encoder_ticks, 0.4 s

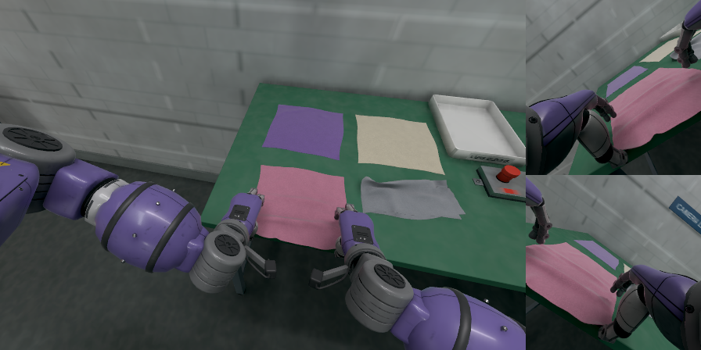R joints 40 44 -66 125 -20 -74 78, 420 -107 30, 34 0 -94, 94 1 34, 65, tips 15 6 125, 23 86 125, 6 87 126, -10 40 66. L joints 86 39 -119 125 -10 -86 114, 419 97 29, 34 0 -94, -94 -1 -34, 64, tips 15 -7 124, 24 -86 126, 6 -87 125, -10 -40 66. Torso joints 475. Base. Head 12 50. Camera 139 16 540, 63 13 -77, 21 -98 0
2504,2543,1292,3472,1818,1209,2932,65,15,6,125,23,86,125,6,87,126,-10,40,66,3026,2495,688,3465,1934,1071,3343,64,15,-7,124,24,-86,126,6,-87,125,-10,-40,66,475,0,0,2048,2184,2618

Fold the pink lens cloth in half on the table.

2525,2542,1310,3478,1945,1181,2889,50,15,13,125,23,77,125,6,78,126,-10,40,66,3042,2506,715,3471,2047,1117,3307,49,15,-15,124,24,-78,126,6,-78,125,-10,-40,66,475,0,0,2048,2184,2617
